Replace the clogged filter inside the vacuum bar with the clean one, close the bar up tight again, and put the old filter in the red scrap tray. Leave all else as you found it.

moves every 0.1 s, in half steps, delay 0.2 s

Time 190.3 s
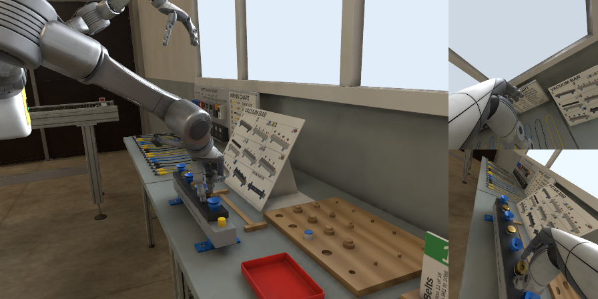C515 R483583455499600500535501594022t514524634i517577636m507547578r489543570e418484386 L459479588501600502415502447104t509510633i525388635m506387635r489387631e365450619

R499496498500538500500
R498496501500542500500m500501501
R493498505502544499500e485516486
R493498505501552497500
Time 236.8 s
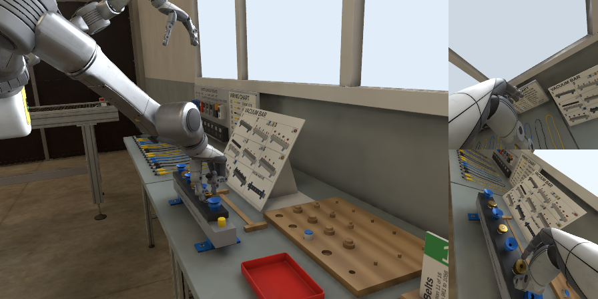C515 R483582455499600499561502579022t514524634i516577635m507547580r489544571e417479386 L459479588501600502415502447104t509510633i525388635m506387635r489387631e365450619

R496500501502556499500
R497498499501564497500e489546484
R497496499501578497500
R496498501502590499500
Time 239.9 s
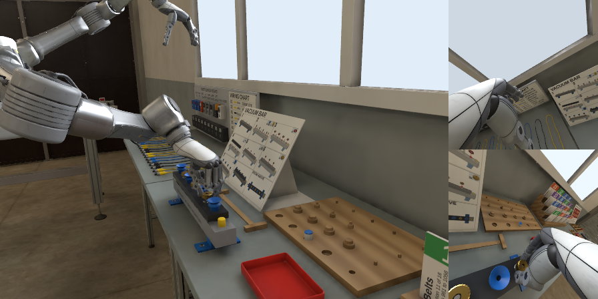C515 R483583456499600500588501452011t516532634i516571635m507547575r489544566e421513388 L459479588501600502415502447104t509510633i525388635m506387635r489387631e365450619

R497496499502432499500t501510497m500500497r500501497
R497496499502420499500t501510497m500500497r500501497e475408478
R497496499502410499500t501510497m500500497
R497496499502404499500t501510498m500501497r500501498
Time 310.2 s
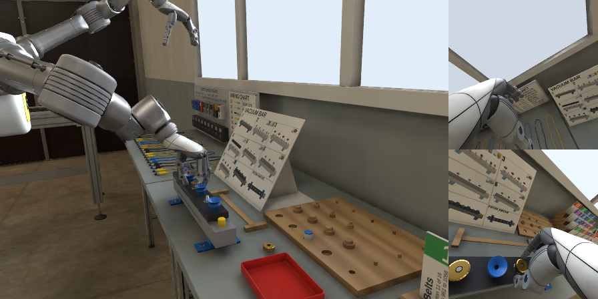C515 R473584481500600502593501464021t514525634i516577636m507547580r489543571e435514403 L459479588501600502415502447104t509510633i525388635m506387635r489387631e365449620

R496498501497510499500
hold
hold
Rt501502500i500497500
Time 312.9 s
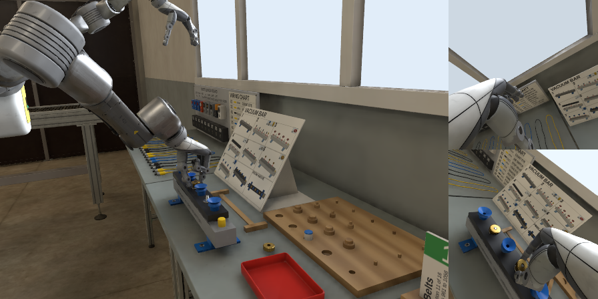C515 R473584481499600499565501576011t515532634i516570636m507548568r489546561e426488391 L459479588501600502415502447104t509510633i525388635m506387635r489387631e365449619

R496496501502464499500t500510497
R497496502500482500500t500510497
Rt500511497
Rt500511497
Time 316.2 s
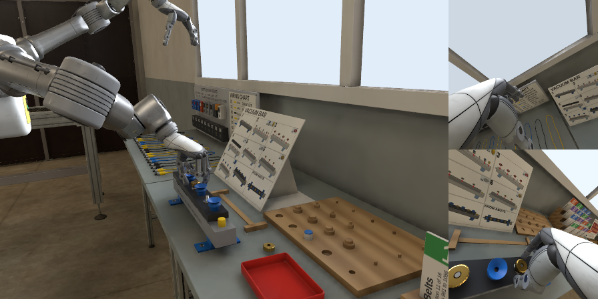C515 R473583481500600502592501460021t514525634i516578636m507546580r489543571e436514404 L459479588501600502415502447104t509510633i525388635m506387635r489387631e365449619

hold
hold
hold
Rt500502500i500495499
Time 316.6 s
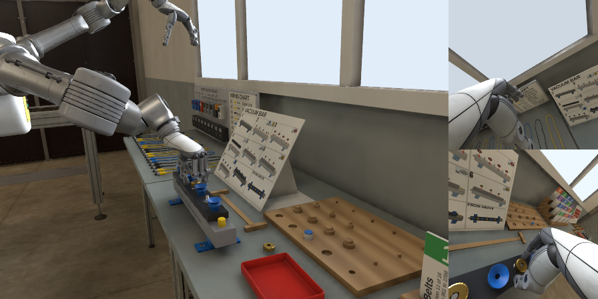C515 R473583481500600500586501449021t514525634i516578636m507546580r489543571e437516406 L459479588501600502415502447104t509510633i525388635m506387635r489387631e365449620

Rt501505500i500493499
hold
Rt501504500i500495500
Rt501503500i500501500
Rt501503500
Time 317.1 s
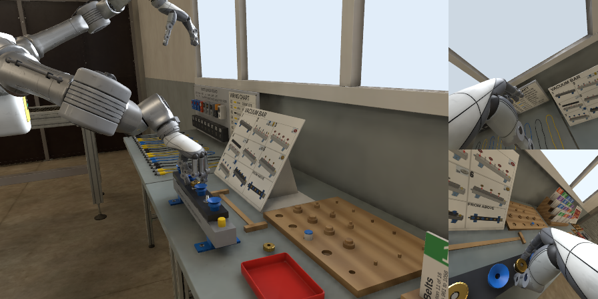C515 R473583481499600500586501450014t515529634i516573636m507546580r489543571e438516407 L459479588501600502415502447104t509510633i525388635m506387635r489387631e365449620

Rt501503500
Rt501504500
R498498501500494500500t500501500i500498500
R498498501500482500500t500505499i500493499m500500498r500500499
R497498499502466499500t500503499i500494499m500500496r500500497
R497498499502448499500t500505499
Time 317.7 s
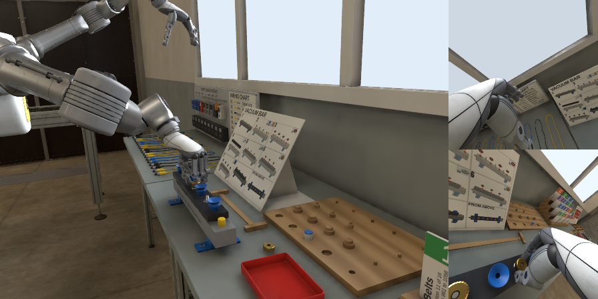C515 R473583481499600500588501452012t515532634i516574636m507547580r489543571e437515406 L459479588501600502415502447104t509510633i525388635m506387635r489387631e365449620

R497498499500432500500t500506499i501494499m500500497r500500497
R497498499500420500500t500508498i501493498m500500497r500500497
R497498499503412501500t500509498i501492498m500500497r500500497
R497498499503406501500t500510497i501491498m500500497r500500497e467422459
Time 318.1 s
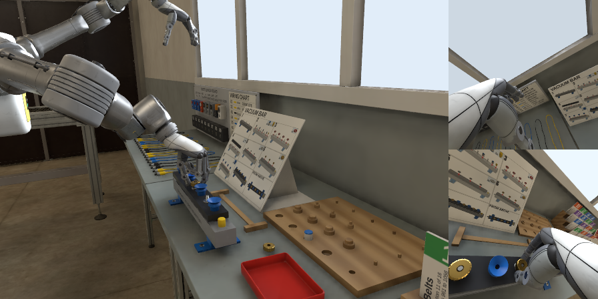C515 R473584481499600499599501490011t516533634i516572635m507547576r489543567e432506397 L459479588501600502415502447104t509510633i525388635m506387635r489387631e365449620

R497498499503404501500t501511497i502490498m500500497r500501497
R497496499503404501500t501511497i502489498m500500497r500501497
R497498499503410501500t501511497m500500497
R496498501503418501500t500511497m500501497r500501498
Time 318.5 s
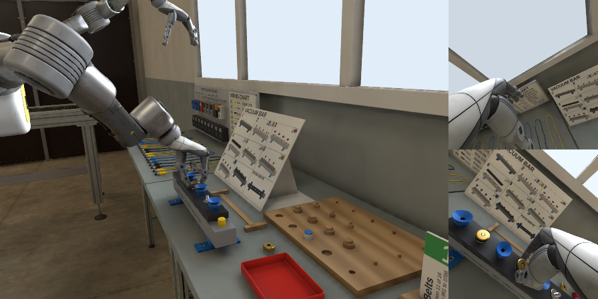C515 R473584481499600499585501553010t516533634i516572635m507547572r489544563e426491391 L459479588501600502415502447104t509510633i525388635m506387635r489387631e365449620

R497496502503432501500t500511497
R498496501503448501500t500511497r500501499
R497496502500464500500t500510497m500501499r499502499
R497498502500482500500t500511497
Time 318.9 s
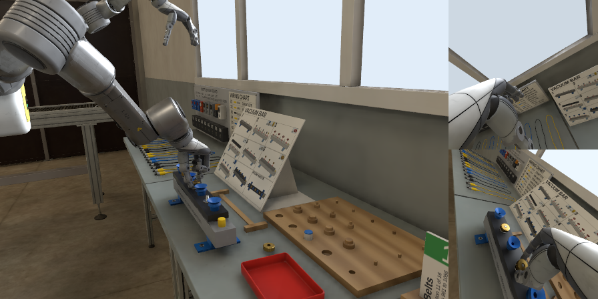C515 R473584480500600499546501589010t516533634i516571635m507548568r489545561e427483393 L459479588501600502415502447104t509510633i525388635m506387635r489387631e365449620

R497498502t500511497
Rt500512497i501491497
Rt500512497
Rt500507498i501495498
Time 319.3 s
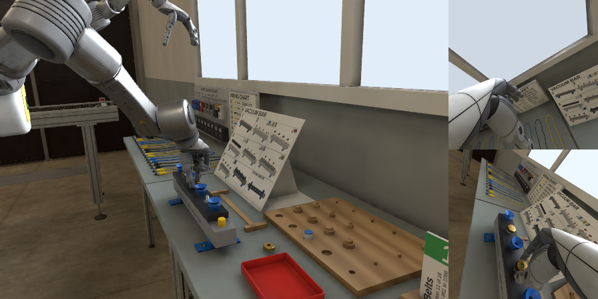C515 R473583480500600500535500594011t516532634i516570635m507549568r488547560e428482394 L459479588501600502415502447104t509510633i525388635m506387635r489387631e365449620

Rt500501500i500499500
Rt500499500i500500501
Ri500501501
Rt500499500
Ri500501500
Rt499497500i500504500
Rt499494499i500504499m500499505r500498504
Rm500498508r500499505
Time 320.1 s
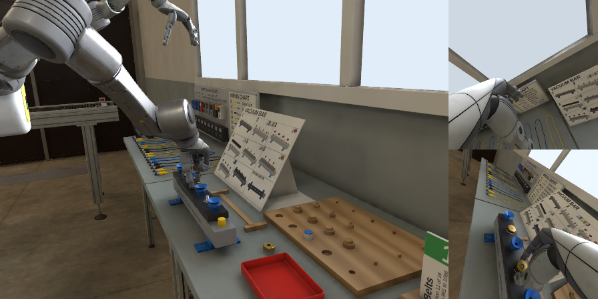C515 R473583481499600500535500594016t515529634i516573636m507549568r488547560e428482394 L459479588501600502415502447104t509510633i525388635m506387635r489387631e365449620

Rt500497500i500502500m500499509r500499506
R496498501500504500500m500500507r501499506
R497498499500518500500
R497498499500534500500t500501500r501498504
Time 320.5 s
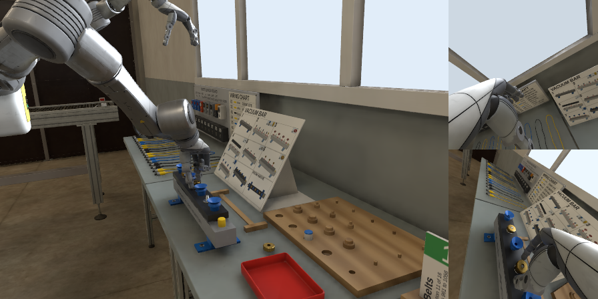C515 R473583481499600500536501593022t514524634i516577636m507547577r489545567e428482394 L459479588501600502415502447104t509510633i525388635m506387635r489387631e365449620

R496500501500552500500m500500502r500499502
R494500502499568498500
R495498503501580497500e499544496
R498498504501588497500
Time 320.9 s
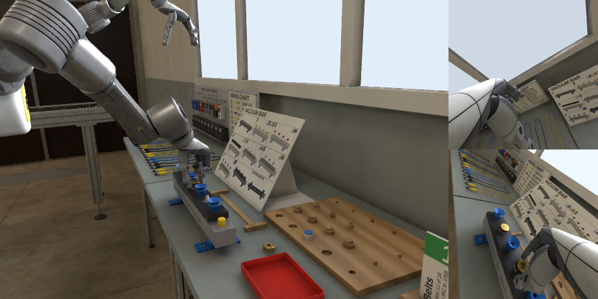C515 R473584480499600499565502576021t514524634i516577636m507547580r489543571e426488391 L459479588501600502415502447104t509510633i525388635m506387635r489387631e365449620

R498498504502594499500
R497498502500596500500
R496498501497594499500
R496498501497590499500
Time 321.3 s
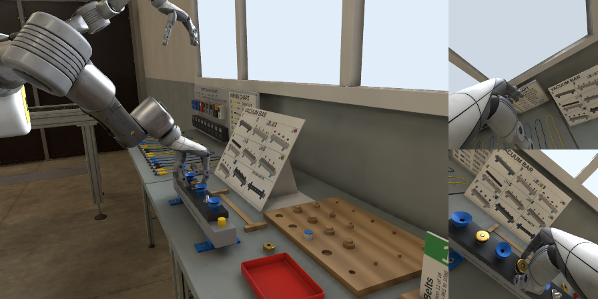C515 R473583481499600501598501521021t514525634i516577636m507547580r489544571e429499393 L459479588501600502415502447104t509510633i525388635m506387635r489387631e365449619

R497498502497580499500e541566556
R494498502496568501500
R495496503496552501500
R495498503497536502500
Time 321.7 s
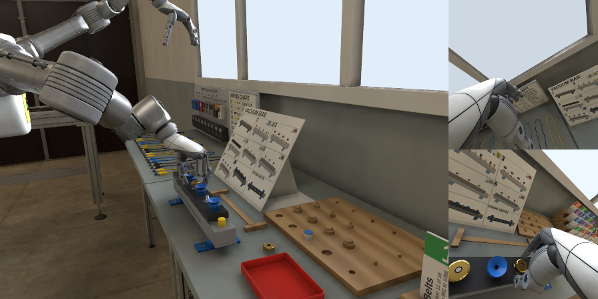C515 R473583481500600502593501464021t514525634i516577636m507547580r489544571e436511402 L459479588501600502415502447104t509510633i525388635m506387635r489387631e365449619

R496498501498518501500
hold
hold
hold
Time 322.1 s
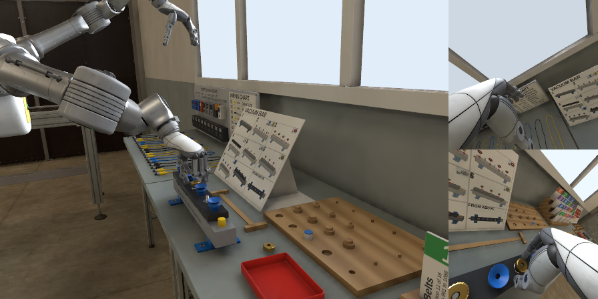C515 R473583481500600501586501449021t514525634i516577636m507547580r489544571e438515406 L459479588501600502415502447104t509510633i525388635m506387635r489387631e365449619

Rt501503500i500496500
Rt501505500i500494500
Ri500494500
Rt501504500i500494500
Rt501504500i500499499
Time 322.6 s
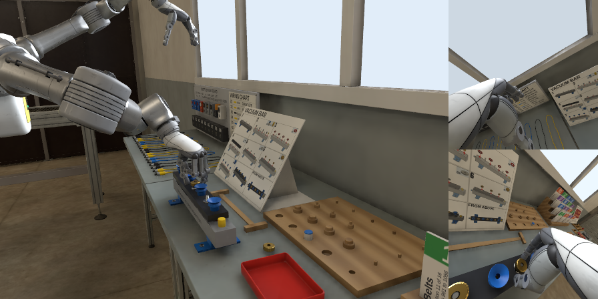C515 R473583481500600501586501450016t515528634i516574636m507547580r489544571e438515406 L459479588501600502415502447104t509510633i525388635m506387635r489387631e365449619

hold
Rt501503500
Rt500501499i500495499
Rt500504499i501490499m500500498r500500499
Rt500508497i501486497m500500496r500500497
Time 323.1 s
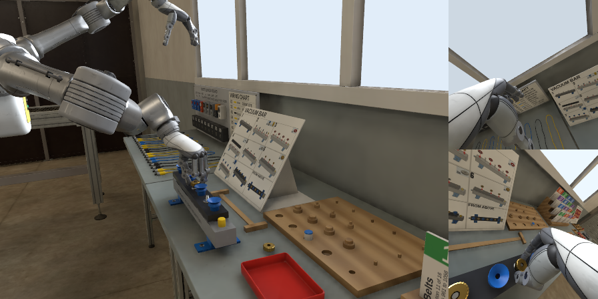C515 R473583481500600501586501450012t516532634i516573635m507547580r489544571e438515406 L459479588501600502415502447104t509510633i525388635m506387635r489387631e365449619

R497498502500496500500t501510498i502487497
R497498502500482500500t501510498m500500497r500500497
R496498501500464500500t500509498m500500497r500500497
R497498499500448500500t500509498m500500497r500500497
R497498499500434500500t500509498m500500497r500500497e473446458
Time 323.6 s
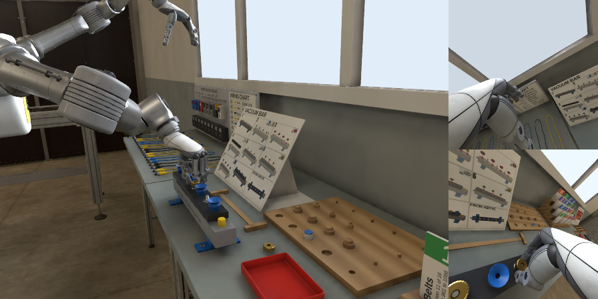C515 R473583481499600501590501457010t516533634i516571636m507547576r489544567e436513404 L459479588501600502415502447104t509510633i525388635m506387635r489387631e365449619

R496498501500420500500t500509498m500500497r500501497
R496498501502410499500t500509497m500500497r500501497
R497498502503404501500t500509497m500500497r500501497
R496498501503404501500t500509497m500500497r500501498
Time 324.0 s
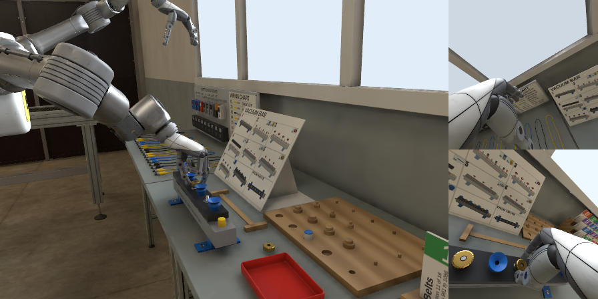C515 R473583481499600499600501505010t516533634i516571635m507547572r489544563e430501395 L459479588501600502415502447104t509510633i525388635m506387635r489387631e365449620

R496498501503406501500t500509498m500501498
R496498501503410501500t500510498m500501498r500502499
R497498502501418502500t500509498
R497498502501432502500t500509498
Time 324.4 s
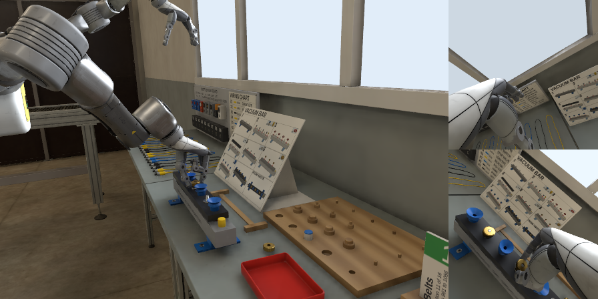C515 R473583481500600498575501566011t516532634i516571635m507548569r489545561e426489391 L459479588501600502415502447104t509510633i525388635m506387635r489387631e365449620

R498498501503448501500t500510497
R497498502503464501500t500510497
R496498501500482500500t500510497i501490497
R496498501t500511497
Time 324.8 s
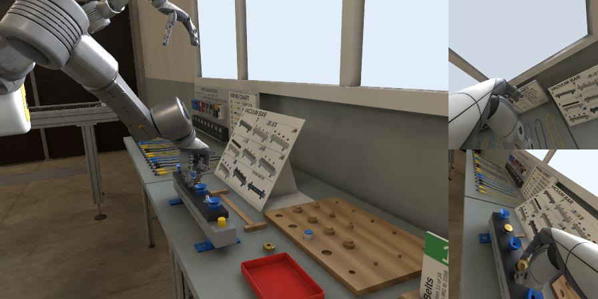C515 R473583481500600500539501592011t515532634i517570635m507548568r489547560e428482394 L459479588501600502415502447104t509510633i525388635m506387635r489387631e365449620

Rt500511497
Rt501511497
Rt500507499i501494499
Rt500501500i500499500
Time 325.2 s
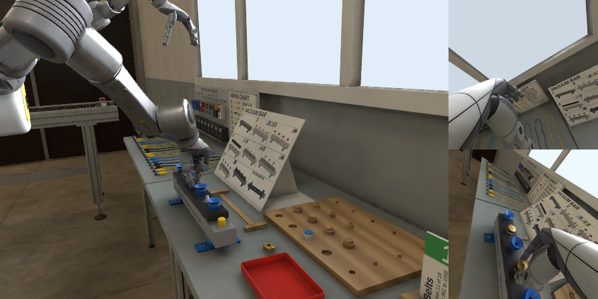C515 R473583481499600499535501594013t515531634i516571635m507548568r489547560e428482394 L459479588501600502415502447104t509510633i525388635m506387635r489387631e365449620

Rt500499500i500501500
hold
Rt500499500i500501500
Rt500499500
Rt499496500i500504500
hold
Rm500499503r500499503
Rm500499506r500499505
R498498501500504500500t500499500i500501500m500500506r500499506
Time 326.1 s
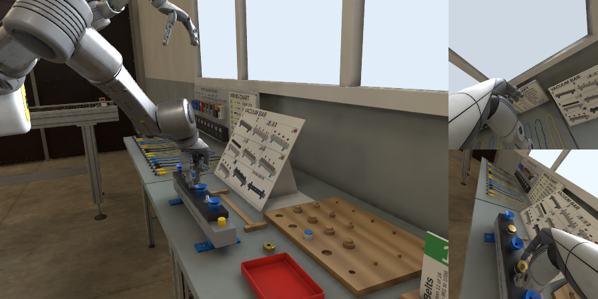C515 R473583481499600499535501594019t515526634i516575635m507548568r489547560e428482394 L459479588501600502415502447104t509510633i525388635m506387635r489387631e365449620

R498498501500518500500m499500507r500499506
R496498501500534500500m499500506r500499505
R494500499500552500500m500500502r500498504
R496498501502568499500m500500502
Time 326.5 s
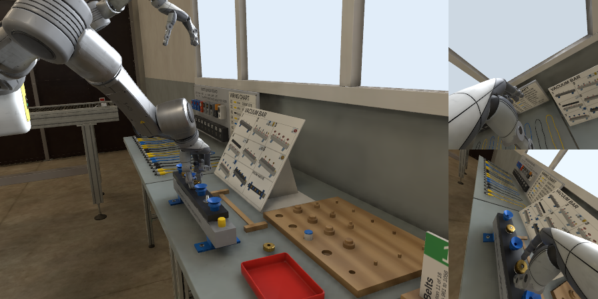C515 R473583481499600499542501591020t514525634i516577635m507547576r489545568e427484393 L459479588501600502415502447104t509510633i525388635m506387635r489387631e365449620

R497498502501580497500m500500502e499542496
R497498502501588497500r500500501
R497498502501594497500m500500502
R497498502500596500500
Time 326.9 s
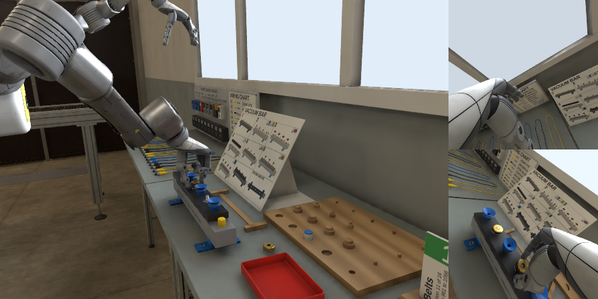C515 R473583481499600500580501560021t514525634i516577635m507547579r489543571e426492391 L459479588501600502415502447104t509510633i525388635m506387635r489387631e365450619

R496498501498596501500
R496498501497590499500e545572554
R496498501497580499500
R497498502496568501500
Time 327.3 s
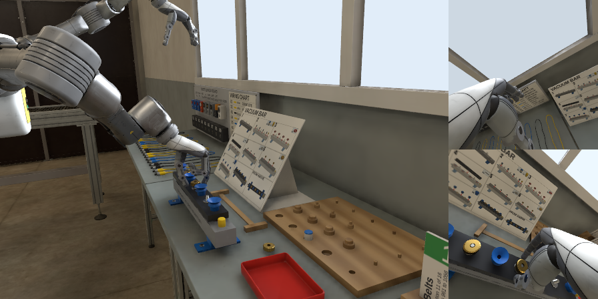C515 R473583481499600502600501496021t514525634i516577635m507547580r489544571e432505398 L459479588501600502415502447104t509510633i525388635m506387635r489387631e365449619

R497500502496552501500
R494500502496536501500
hold
R496498501498506501500
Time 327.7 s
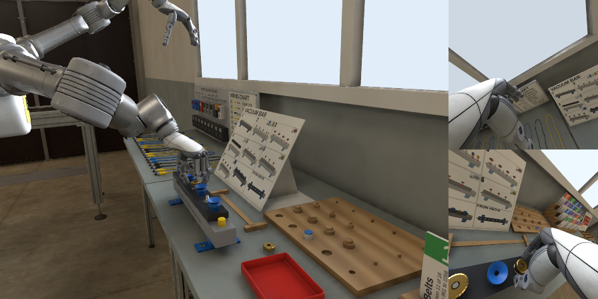C515 R473583481500600502589501454021t514525634i516577635m507547580r489544571e437514406 L459479588501600502415502447104t509510633i525388635m506387635r489387631e365449619

hold
hold
hold
hold
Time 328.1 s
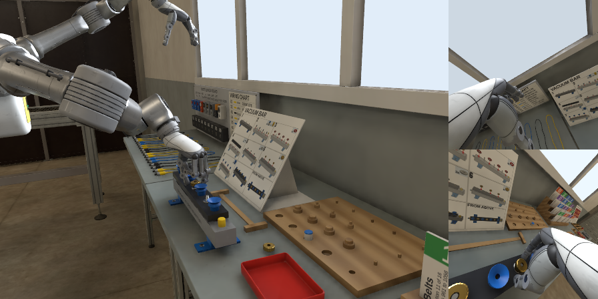C515 R473583481500600501586501449021t514525634i516577635m507547580r489544571e438515406 L459479588501600502415502447104t509510633i525388635m506387635r489387631e365449619

hold
R497498499
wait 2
R498498501
Rt500501500i500499500
Rt501504500i500496500
Ri500495500
Rt501504500i500495500
Rt501503500i500495500
Rt501503500i500499500
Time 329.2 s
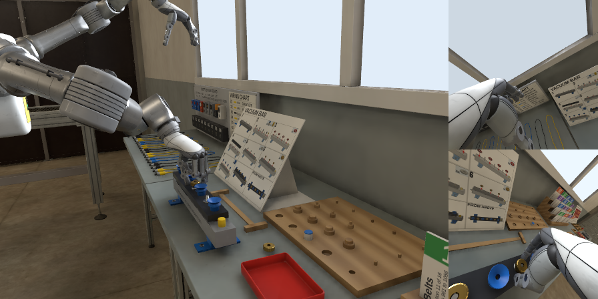C515 R473584481500600501586501449015t515529634i516573636m507547580r489544571e438515407 L459479588501600502415502447104t509510633i525388635m506387635r489387631e365449619

Rt501503501
Rt500499500i500497499
Rt500503499i501492498m500500499r500500499
Rt500508497i501488497m500500497r500500497
R497498499500498500500t501511497i502487497m500500496
R496496501500488500500t501510497r500500497
R496496501500474500500t501510497m500500497r500500497
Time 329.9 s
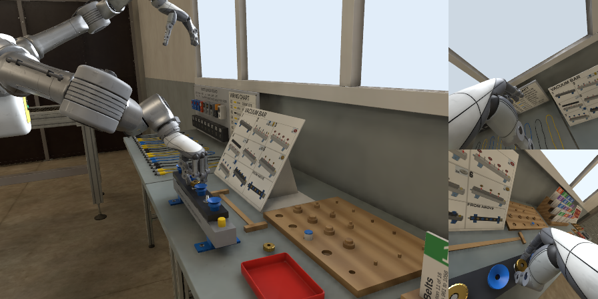C515 R473584481500600501586501450011t515531634i516571635m507547578r489544569e438515406 L460479588501600502415502447104t509510633i525388635m506387635r489387631e365449619

R496496501500456500500t500509498m500500497r500500497
R497496499500440500500t500509498m500500497r500500497e476454461
R497498499500426500500t500509498m500500497r500501497
R496498501502414499500
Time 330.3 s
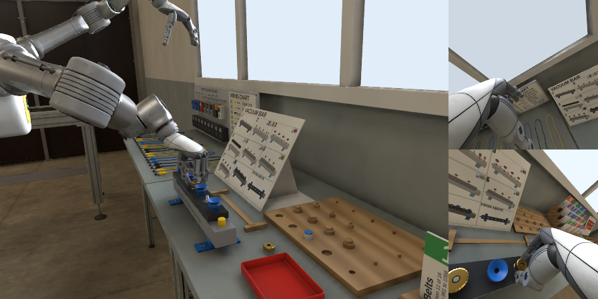C515 R473584481499600500597501476011t516532634i517571635m507547574r489544565e435509401 L459479588501600502415502447104t509510633i525388635m506387635r489387631e365449619

R496498501503408501500t500509498m500500497r500501497
R496496501503404501500
R496496501503404501500t500509498m500500497r500501498
R496498501503406501500
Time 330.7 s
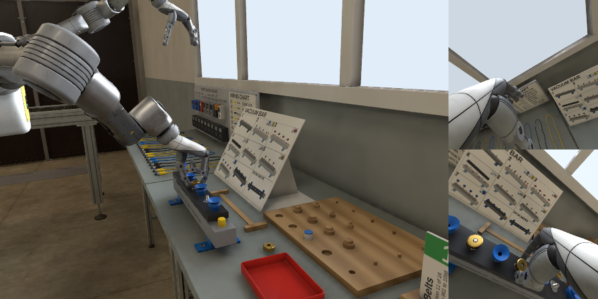C515 R473584481499600499593501537011t516532634i517571635m507547570r489545562e428496392 L459479588501600502415502447104t509510633i525388635m506387635r489387631e365449620

R496498501503414501500t500509498m500501498r500501499
R496498501503424501500t500509498
R497496499503438501500t500509498m500501499
R497496499501454502500t500509498
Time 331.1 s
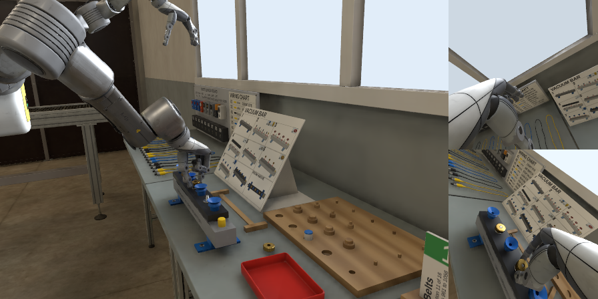C515 R473584480500600499554501584011t516532634i517571635m507548568r489546561e426486392 L459479588501600502415502447104t509510633i525388635m506387635r489387631e365449620

R496496501500474500500t500509498
Rt500509498
Rt500510497
hold
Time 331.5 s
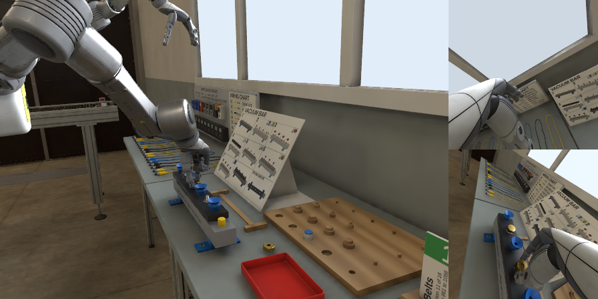C515 R473583480499600500535500594011t515532634i517570635m507548568r489546560e428481394 L459479588501600502415502447104t509510633i525388635m506387635r489387631e365449620

Rt500508498i501490498
Rt500503499i500496499
Rt500499500i500500499
Ri501500500
Rt500499500i501500500
Rt500499500i500501500
Rt500498500i500502500
Rt499495500i500505500m500499503r500499502
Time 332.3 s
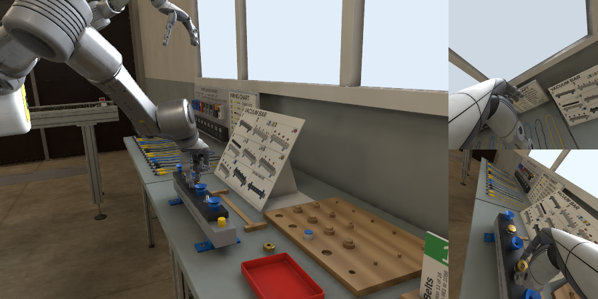C515 R473583480499600499535501594015t515530634i517573636m507548568r489546560e428481394 L459479588501600502415502447104t509510633i525388635m506387635r489387631e365449620

Ri500504500m500499506r500499506
Rm500500507r500499506
Rm500500507r500499506
R498498501500510500500m500500506r500499505
R498498501500526500500m500499505r500499504
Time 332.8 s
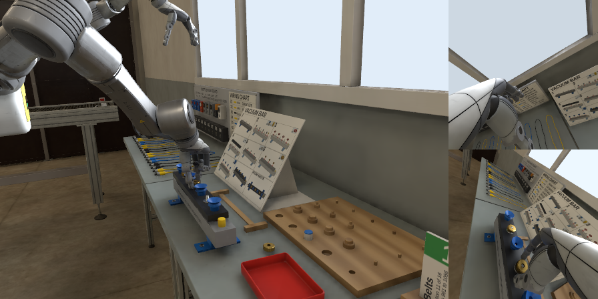C515 R473583480499600499535501594021t514525634i517577636m507548575r489545567e428481394 L459479588501600502415502447104t509510633i525388635m506387635r489387631e365449620

R496500501500544500500m500500502
R494500502500560500500m500500501
R494500502502574499500e495538493
R497498502501586497500
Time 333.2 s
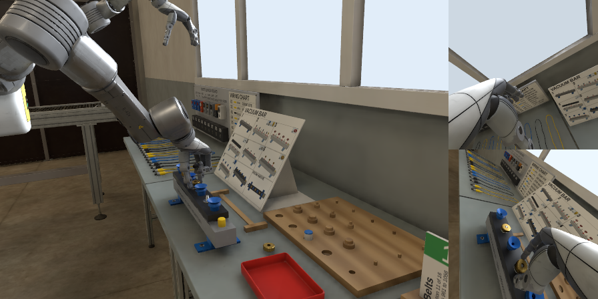C515 R473584480498600499560502580021t514525634i517577636m507547579r489544571e426486391 L459479588501600502415502447104t509510633i525388635m506387635r489387631e365449620

R499496503501592497500
R497496502499596498500
R496498501500594500500
R496498501497592499500
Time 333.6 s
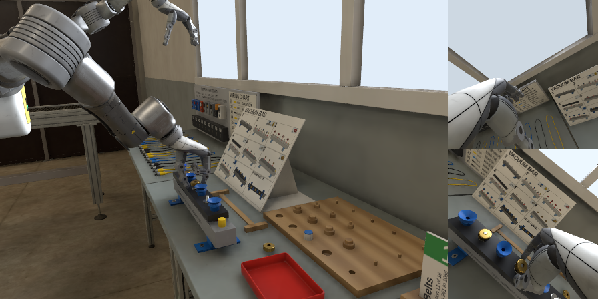C515 R473583481499600501596501529021t514525634i517577636m507547580r489544571e428496393 L459479588501600502415502447104t509510633i525388635m506387635r489387631e365450619

R496500501497584499500
R495500503496576501500
R497498502496560501500e534546552
R495496503496546501500
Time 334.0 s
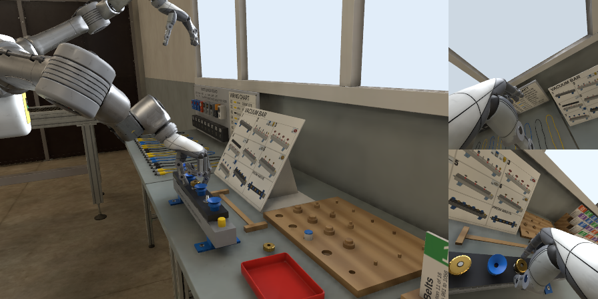C515 R473583481500600502595501469021t514525634i517577636m507547580r489544571e435509401 L459479588501600502415502447104t509510633i525388635m506387635r489387631e365450619

R496498501498526501500
R496500501498510501500
hold
R496498501
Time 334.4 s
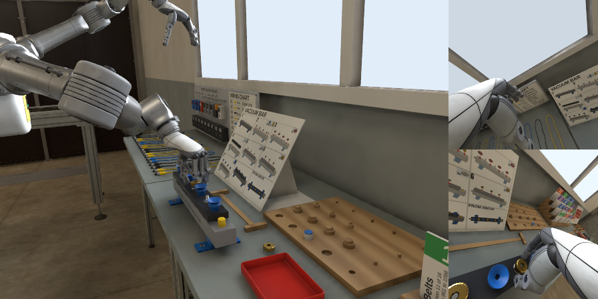C515 R473583481500600501586501449021t514525634i517577636m507547580r489544571e438513406 L459479588501600502415502447104t509510633i525388635m506387635r489387631e365449620

Ri499499500
Rt501504500i500495500
Ri500495500
Ri500494500
Rt501503501i500494500
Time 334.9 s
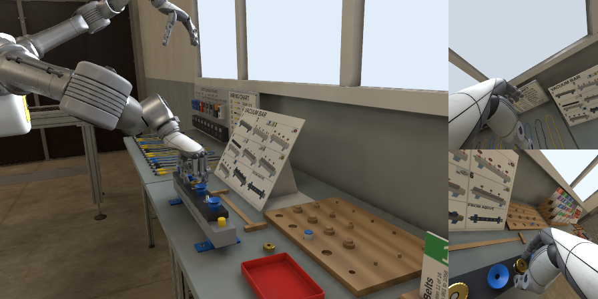C515 R473583481500600501586501450018t515527634i516575636m507547580r489544571e438513407 L459479588501600502415502447104t509510633i525388635m506387635r489387631e365449620

Ri500499500
Rt501504500
Rt501506500
Rt500502499i500496499
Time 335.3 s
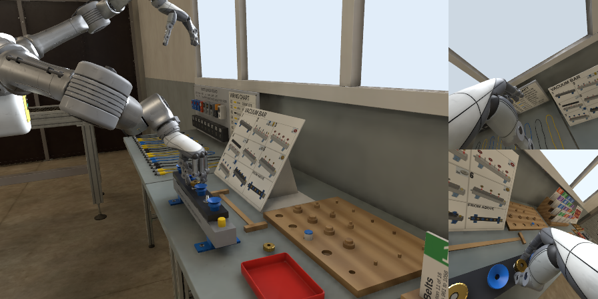C515 R473583481500600501586501450013t515531635i516573636m507547580r489544571e438513407 L459479588501600502415502447104t509510633i525388635m506387635r489387631e365449620

R497498499500490500500t501505498i501491498
R498498501500474500500t501509497i502486497m500500497r500500497
R497498499500456500500t501512497i502485496
R497498499500440500500t500510498i501488497m500500496r500500497
R496498501500426500500t500509498i501490497m500500497r500500497
